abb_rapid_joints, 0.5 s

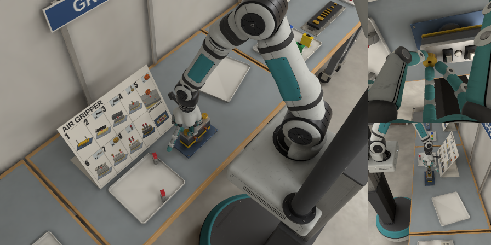R joints -13 27 131 1 22 167, 433 89 118, 0 0 -100, -90 -43 0, 19, tips 0 -19 147, 109 -35 133, 10 15 147, -9 13 146, -111 -36 131. Torso joints 830. Base. Camera -55 656 1217, 38 -44 -81, -74 -67 1
MoveAbsJ [-13.2,27.4,130.9,0.5,21.7,167.4], vmax, fine, tool0;
g_MoveTo 18.8;
Set_thumb [0.0,-18.6,147.4];
Set_index [108.8,-34.8,133.0];
Set_middle [10.3,14.5,147.0];
Set_ring [-9.4,12.6,146.4];
Set_little [-111.2,-36.2,130.7];
Set_torso [830.0];
Set_base [0.0,0.0,0.0];

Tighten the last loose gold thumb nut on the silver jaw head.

MoveAbsJ [-13.3,26.7,131.2,1.1,21.7,160.8], vmax, fine, tool0;
g_MoveTo 13.0;
Set_thumb [0.0,-14.6,145.4];
Set_index [111.9,-36.1,129.9];
Set_middle [6.8,9.2,144.1];
Set_ring [-13.0,9.6,147.1];
Set_little [-112.9,-37.3,129.1];
Set_base [0.1,0.1,0.0];
